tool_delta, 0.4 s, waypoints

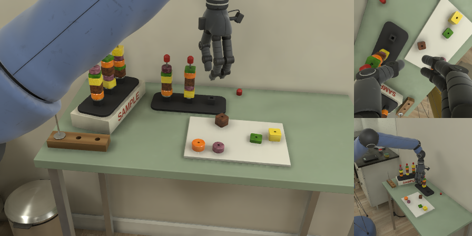R 111 491 995, 0 100 -5, 37 -4 -93, 37, tips 0 -30 176, 15 29 178, -15 29 178. Base. Camera 674, 1 56 83, 100 -1 0

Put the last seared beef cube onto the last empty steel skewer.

R524536612502503466501t500500500i500500500m500499500 B500500500
